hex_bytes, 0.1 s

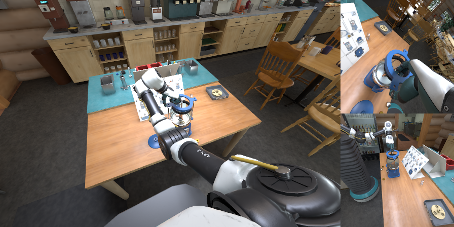R 0 531 551, -6 100 -5, 93 7 35, 44, tips 15 18 124, 24 77 125, 7 77 125, -10 43 56, -22 42 51. Base. Head -25 48. Camera 839, 0 74 67, 100 0 0

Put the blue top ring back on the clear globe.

800800800800800800B2C800800800800800800800800800800800800800800800800800800800800
